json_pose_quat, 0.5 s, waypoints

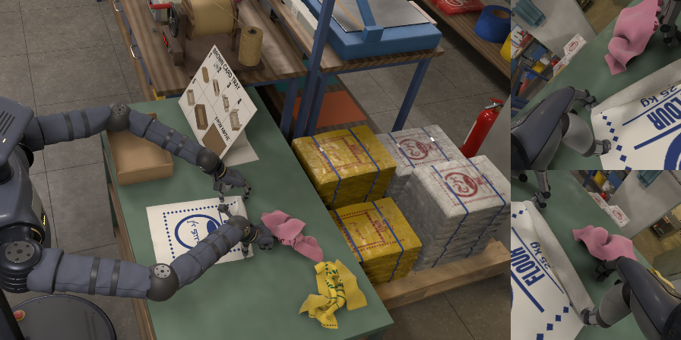R 740 -147 857, 0 0 -100, 96 27 0, 61, tips 15 9 124, 24 84 125, 6 85 125, -10 40 66, -21 39 59. L 741 75 858, -1 0 -100, -99 10 1, 62, tips 15 -9 125, 23 -85 125, 6 -85 125, -10 -40 66, -21 -39 59. Base. Camera 226 -1037 2270, 33 62 -72, 93 -36 11
{"right": {"position": [0.740, -0.147, 0.857], "rotation": [0.000, -0.602, -0.798, 0.002], "gripper": 0.061, "thumb": [0.015, 0.009, 0.124], "index": [0.024, 0.084, 0.125], "middle": [0.006, 0.085, 0.125], "ring": [-0.010, 0.040, 0.066], "little": [-0.021, 0.039, 0.059]}, "left": {"position": [0.741, 0.075, 0.858], "rotation": [0.003, 0.670, -0.742, -0.001], "gripper": 0.062, "thumb": [0.015, -0.009, 0.125], "index": [0.023, -0.085, 0.125], "middle": [0.006, -0.085, 0.125], "ring": [-0.010, -0.040, 0.066], "little": [-0.021, -0.039, 0.059]}, "base": [0.000, 0.000, 0.000]}

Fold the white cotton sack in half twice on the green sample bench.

{"right": {"position": [0.732, -0.148, 0.873], "rotation": [-0.052, -0.602, -0.796, -0.035], "thumb": [0.015, 0.008, 0.124], "index": [0.024, 0.085, 0.125], "little": [-0.021, 0.040, 0.059]}, "left": {"position": [0.732, 0.076, 0.874], "rotation": [-0.046, 0.669, -0.740, 0.042], "gripper": 0.060, "index": [0.023, -0.081, 0.125], "middle": [0.007, -0.085, 0.126], "ring": [-0.010, -0.040, 0.067]}}
